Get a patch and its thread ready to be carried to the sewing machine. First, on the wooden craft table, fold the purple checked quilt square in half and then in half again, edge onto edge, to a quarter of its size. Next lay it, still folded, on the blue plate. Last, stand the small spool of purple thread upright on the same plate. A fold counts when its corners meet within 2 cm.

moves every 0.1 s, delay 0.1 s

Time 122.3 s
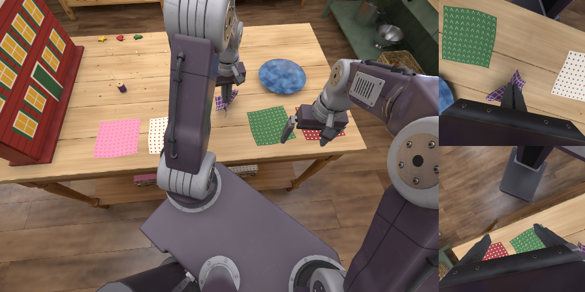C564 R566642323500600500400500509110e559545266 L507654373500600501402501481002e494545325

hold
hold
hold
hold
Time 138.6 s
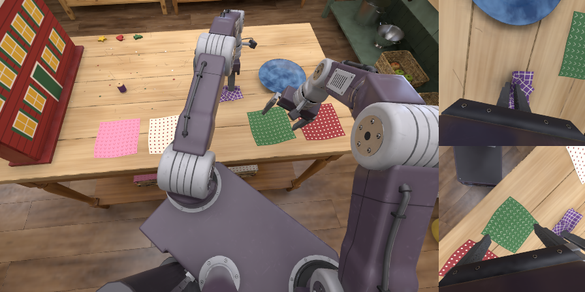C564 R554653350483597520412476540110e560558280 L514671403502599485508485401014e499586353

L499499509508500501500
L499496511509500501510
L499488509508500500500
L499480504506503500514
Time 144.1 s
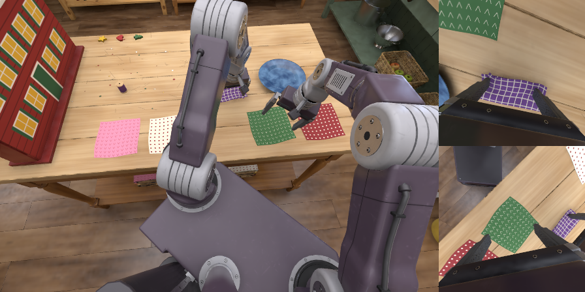C564 R554653351483597520412476540110e560558281 L512672395496597522402500480110e501559339

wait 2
L501499499
L500496499499499499500
L499490500494499499500
L498484501489500498500
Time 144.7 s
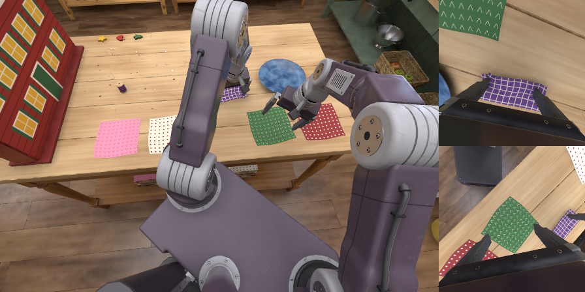C564 R554653351483597520412476540110e560558280 L512671394496598520402500479110e500559338

L496480505487501496500
L493480509487500496500
L495487506491500498500
hold
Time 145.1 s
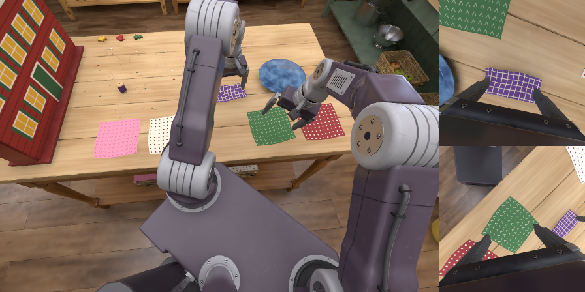C564 R554653351483597520412476540110e560558280 L510664397500600502402501479110e497563343

L500499499
hold
L500500499501500500468
L501509499
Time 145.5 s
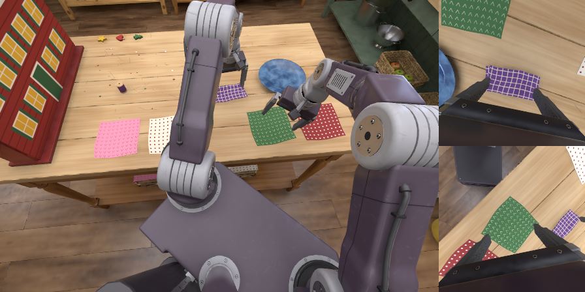C564 R554653350483597520412476540110e560558280 L510663397500600501402500480110e497563343

L502517499500500501500
L501519499
L500516500
L500513499
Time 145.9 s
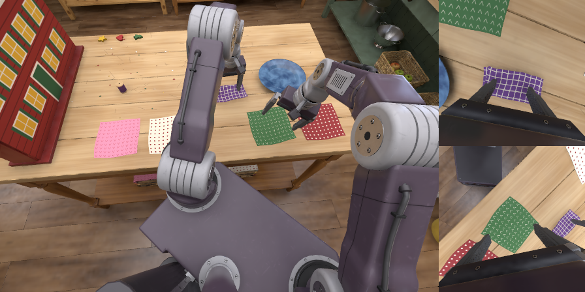C564 R554653350483597520412476540110e560558280 L510669397499600501402499480078e498566345

L500510499
L500505499
hold
hold
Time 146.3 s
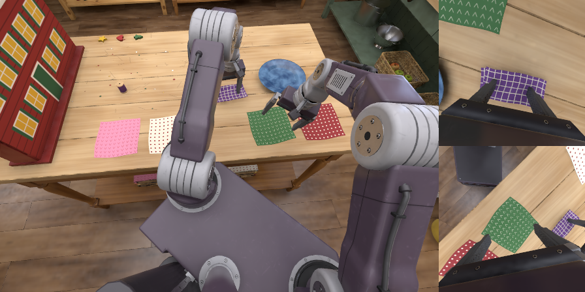C564 R554653351483597520412476540110e560558281 L510673398500600501402500480078e498568347

hold
L500505499500500500490
L502505498500500500490
L503505498500500501490
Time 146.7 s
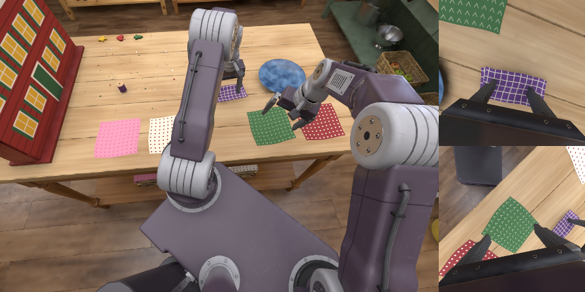C564 R554653351483597520412476540110e560558281 L510673398500600501402500480077e498568347

L504505499500500500490
L504505500500500500490
L505505500500500500490
L505505499500500500495
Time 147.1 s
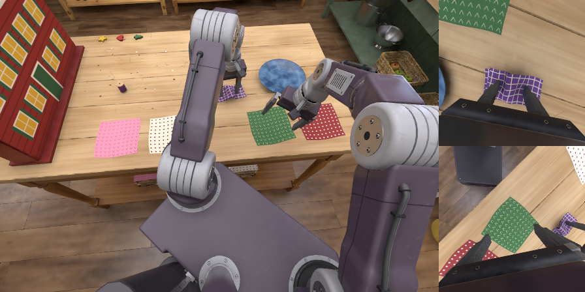C564 R554653351483597520412476540110e560558281 L512673399500600501402500480058e499569347

hold
hold
L502505498
hold
L502505498500500500490
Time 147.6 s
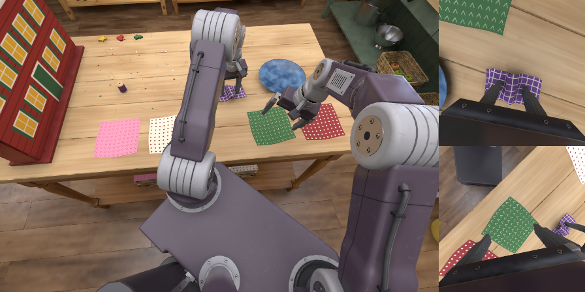C564 R554653351483597520412476540110e560558281 L512673399500600501402500480053e499569347

hold
L500505498500500500490
L500505499
L500505499500500501490
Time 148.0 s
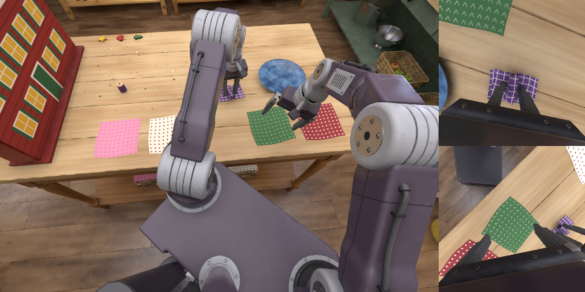C564 R554653351483597520412476540110e560558281 L512673399500600501402500480034e499569347

hold
L500505498
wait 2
L499501498499500500493
L499498499500500499490
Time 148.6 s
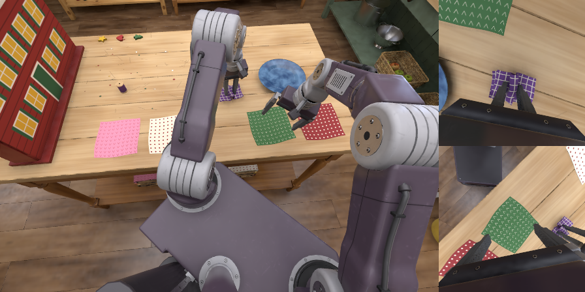C564 R554653351483597520412476540110e560558281 L513673399500600501402500480019e499569347

L499497499500500499491
L500496499500500500492
L501496499500500500492
L501496498
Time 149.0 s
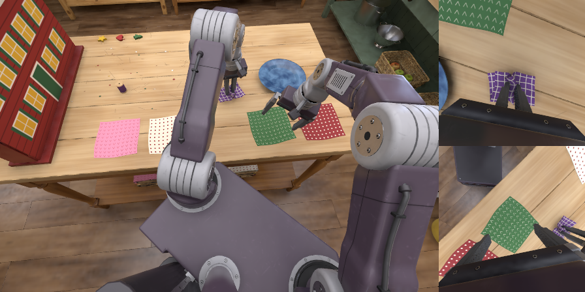C564 R554653350483597520412476540110e560558280 L512672398500600501402501480015e499568346

L500497498
L500496498
L500490499
L500481499
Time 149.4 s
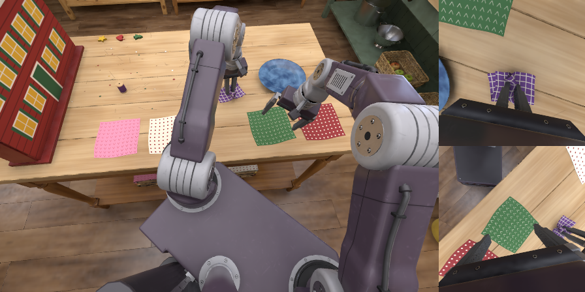C564 R554653350483597520412476540110e560558280 L512671398500600501402501480014e499567345

L500471499
L500465498
L500470498
L500479498
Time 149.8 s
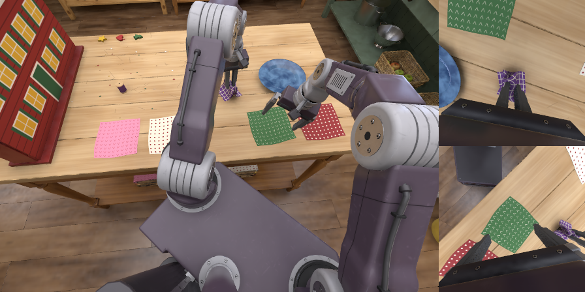C564 R554653350483597520412476540110e560558280 L512660398501600501402501480014e498562342

L500490499
L500496499
hold
hold
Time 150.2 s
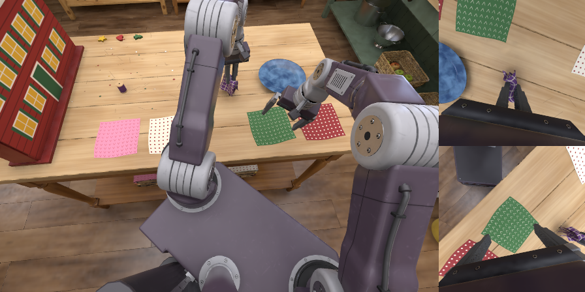C564 R554653350483597520412476540110e560558280 L512655398500600500402501480014e497561341

hold
hold
hold
L501499500504505496500
L503499502508510493500
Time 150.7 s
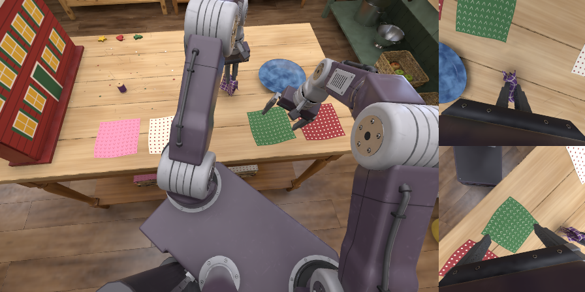C564 R554653350483597520412476540110e560558280 L512655398501600501402501481014e497559340

L503498503510513491500
L503497503510513491500
L504497503511512492500
L504497502511512493500
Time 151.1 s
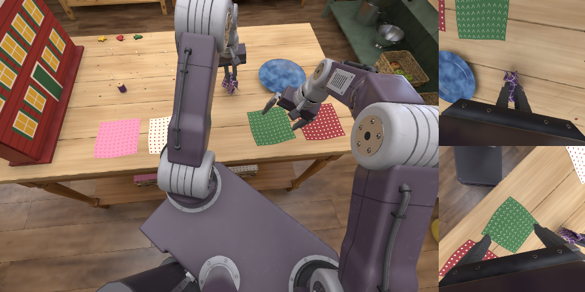C564 R554653351483597520412476540110e560558280 L514654400514598512401514498014e494555337

L504497502511513493500
L503497502512512493500
L503497502512512493500
L502497502513512494500
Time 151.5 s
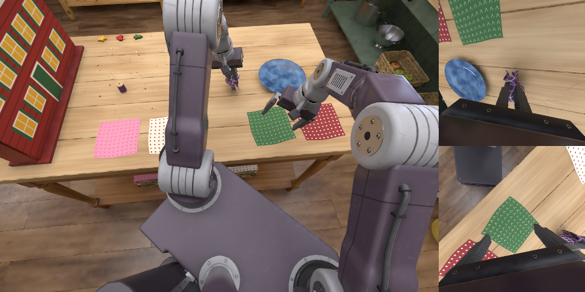C564 R554653351483597520412476540110e560558280 L515654401529592526405524521014e489551333

L503497503513512494500
L503496503514511494500
L503496502514511495500
L503496502515511495500
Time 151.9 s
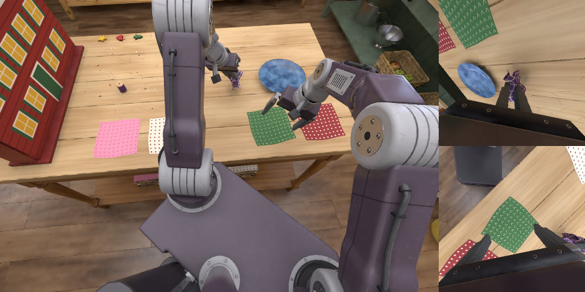C564 R554653351483597520412476540110e560558280 L516653402540584535411526539014e486550333

L503496503515511495500
L503495503515510496500
L503495503516509496500
L503496502516509497497
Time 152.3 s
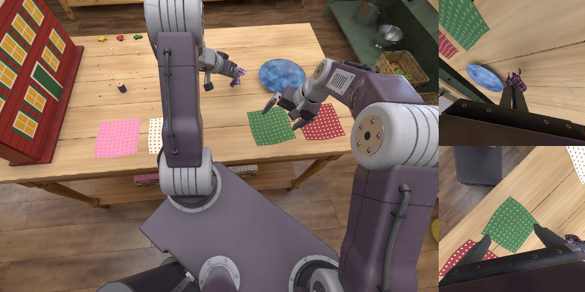C564 R554653351483597520412476540110e560558280 L518652404552573545420521557005e483551334

L503496502517509497500
L502495502516508497500
L501496501510504498500
hold
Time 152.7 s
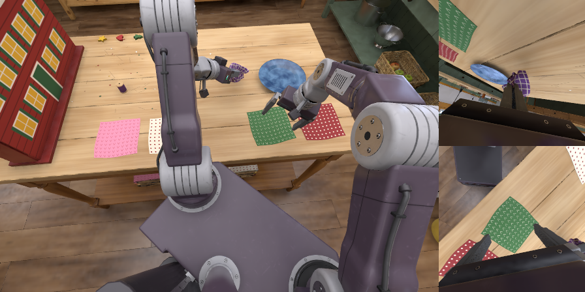C564 R554653351483597520412476540110e560558280 L519651405561559553429510570004e480555337

hold
L500499499501500500509
L500499499
hold
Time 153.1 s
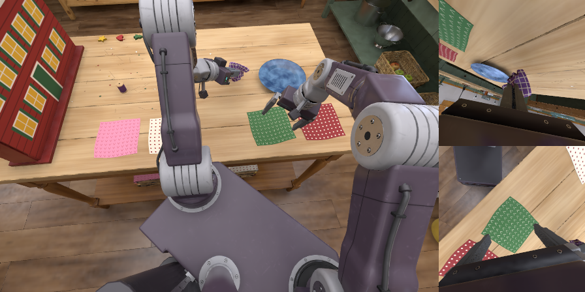C564 R554653351483597520412476540110e560558280 L519650406562556555430508571004e479556338

hold
hold
hold
hold
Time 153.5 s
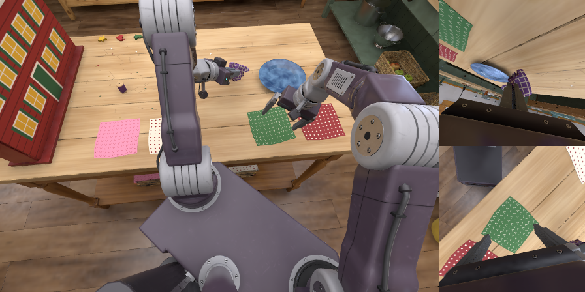C564 R554653351483597520412476540110e560558280 L519650406562556555430508571004e479556338

hold
L501500499493497501500
L501501499487494502500
L501500500485492503500
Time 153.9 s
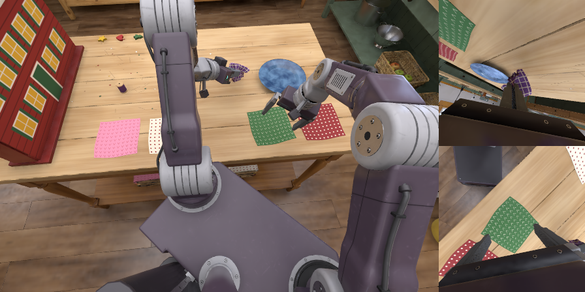C564 R554653351483597520412476540110e560558280 L519651406559562552427514567004e481554337

L501500500485492503500
L501500500486491503500
L501501500486490504500
L501501500486490504500
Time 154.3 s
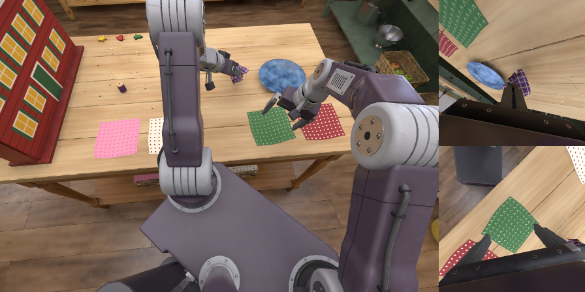C564 R554653351483597520412476540110e560558280 L519652406551573545419522554004e484552335

L501500500486490504500
L500500499487489504500
L500500499487489504500
L500500499487488504500
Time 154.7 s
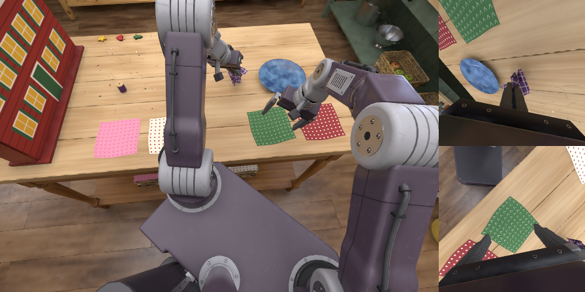C564 R554653351483597520412476540110e560558280 L519652407540584536411526537004e488552334

L500501499488488505500
L500501499488488506500
L500500499488488506500
L500499500489487507500
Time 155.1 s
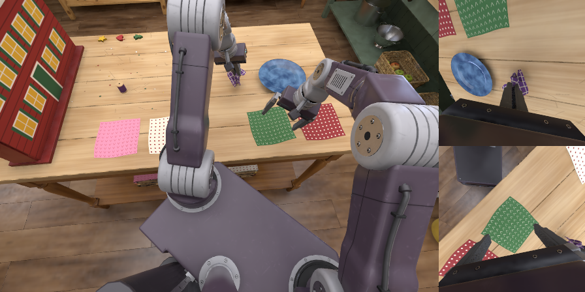C564 R554653351483597520412476540110e560558280 L520652407526593524404523514004e492555337

L499500499490488506500
L500500499494492504500
L500499499
hold
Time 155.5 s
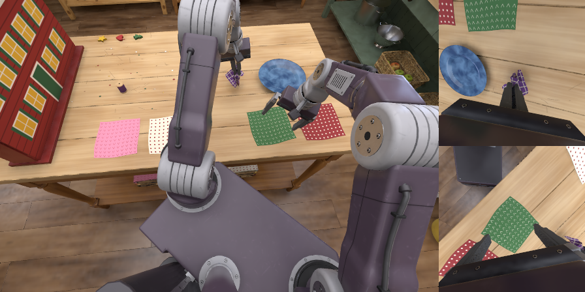C564 R554653350483597520412476540110e560558280 L519653407517597518402518500004e495558339

hold
hold
hold
L500502499496497497500
L500506498491493493500
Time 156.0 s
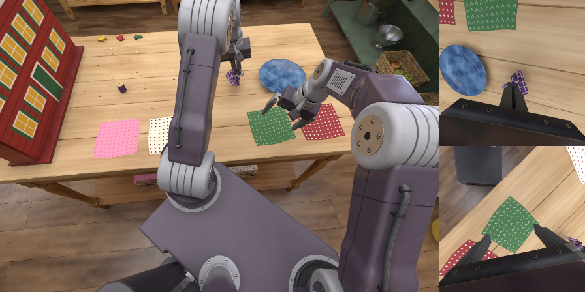C564 R554653350483597520412476540110e560558280 L519653407518597518402518500004e495559340

L499507499489491491500
L498508499490492491500
L497510498495495490500
L494511497500498487500
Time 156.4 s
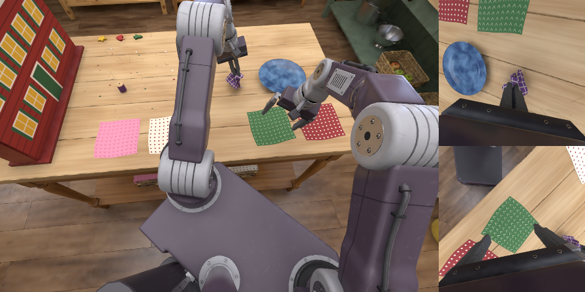C564 R554653350483597520412476540110e560558280 L519656407527596507405527486004e492564344

L489510496503500486500
L484509496503500486500
L480508496503500486500
L478508496502500486500
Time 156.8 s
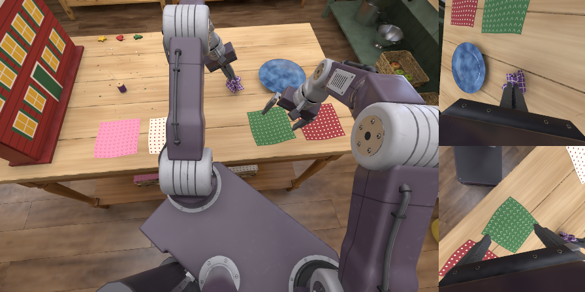C564 R554653350483597520412476540110e560558280 L514661406547588509413548486004e481567347

L477509495502500486500
L477510495503500487500
L479511495503500489500
L482511495502500491500
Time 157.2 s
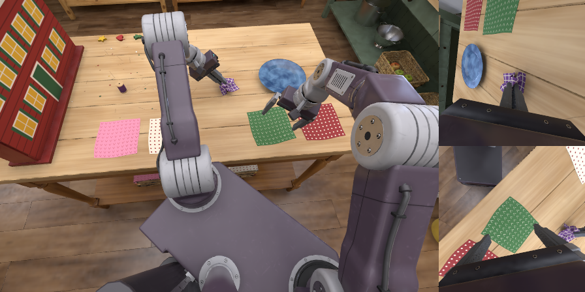C564 R554653350483597520412476540110e560558280 L504666405564576512425565488004e469573349

L484510496501500494500
L486508496501500496500
L492504497
hold
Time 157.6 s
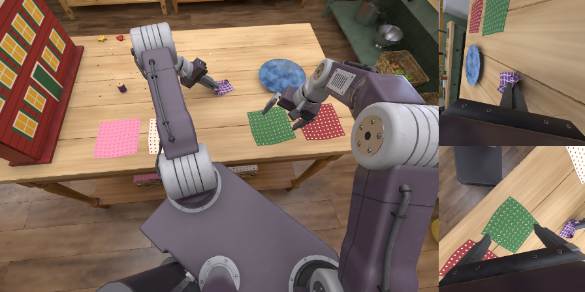C564 R554653350483597520412476540110e561558280 L498670403570570513431572489005e464579350

hold
hold
L499500499500500501510
L498500499499500501523
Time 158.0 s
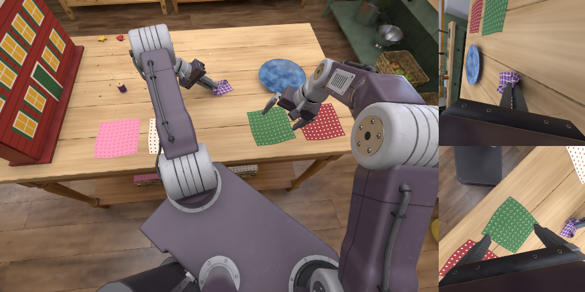C564 R554653351483597520412476540110e560558280 L497670404570570513431571489005e464579350

L499498498499500504500
L496499498499500509521
L495497498498500512500
L492501497497500514500
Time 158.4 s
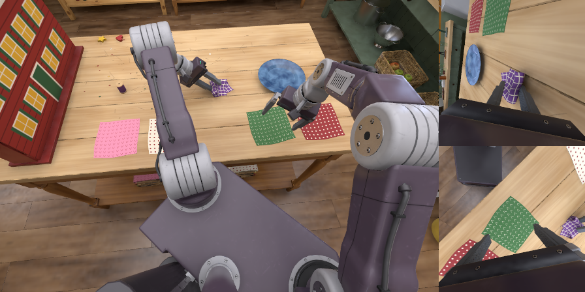C564 R554653351483597520412476540110e559558281 L498668404567573513428568488042e465576349

L494500498498500510500
L497498499
L496492498500500506500
L494487497499500510507
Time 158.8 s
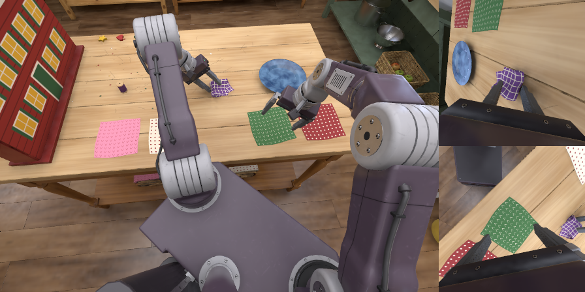C564 R554653350483597520411477540110e561558280 L496668403556582510419557486046e470570347

L496485497498500512500
L498485499498500512512
R499499499 L499485499498500511500
L499486499498500511510
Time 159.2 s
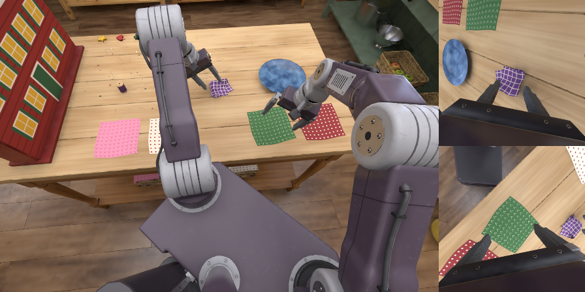C564 R554653350483597520412476540110e560558280 L494662403541591509411542485060e475564344

L502488499498500512500
L505491499498500512510
L506492499498500512500
L507492500497500512520
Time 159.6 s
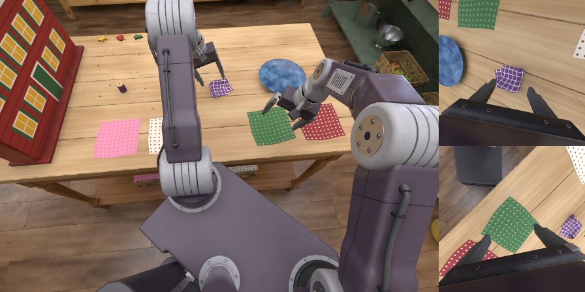C564 R554653350483597520412476540110e560558280 L495658403528596506405528484080e480561343

L511494500497500514500
L514497501497500516500
L513498501498500513500
L510498501499500508500
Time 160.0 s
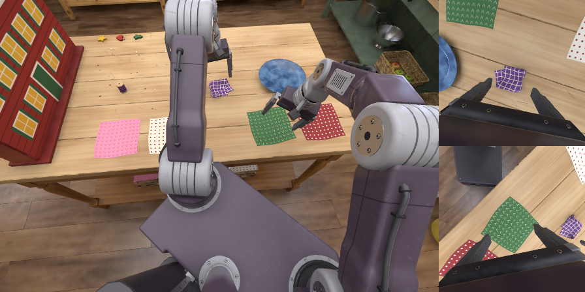C564 R554653350483597520412476540110e560558280 L500656404505600502402505483100e491563344

L506499499
hold
hold
L500498499
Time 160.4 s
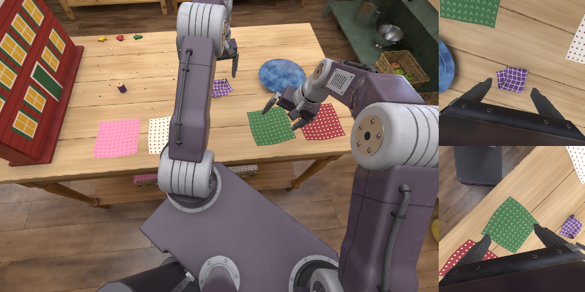C564 R554653350483597520412476540110e560558280 L502656404500600501401500483100e493564344

L501499499500499500460
L506505498499493501460
L512512497499486502460
L514515496499482502460
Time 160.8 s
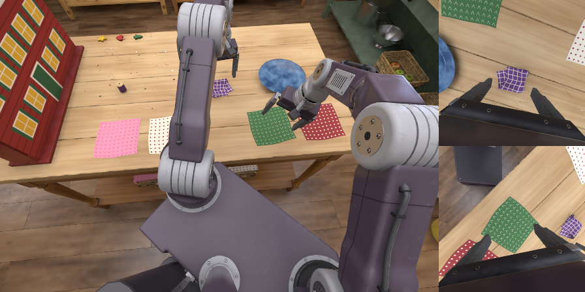C564 R554653350483597520412476540110e560558280 L504657404499600500403499476076e495566345

L514514496499482503460
L514514496499482503460
L514515496500483502489
L508518497500489501500
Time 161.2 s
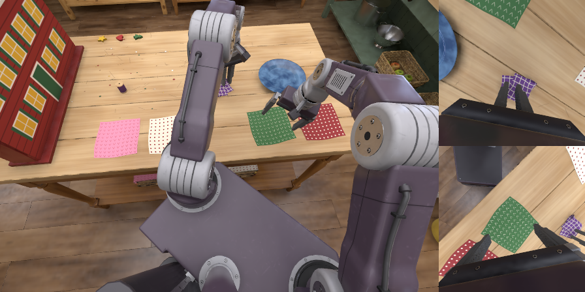C564 R554653350483597520412476540110e560558280 L509664403495600498413494451016e499571347

L503520498
L500517499
L500512499
L500506499
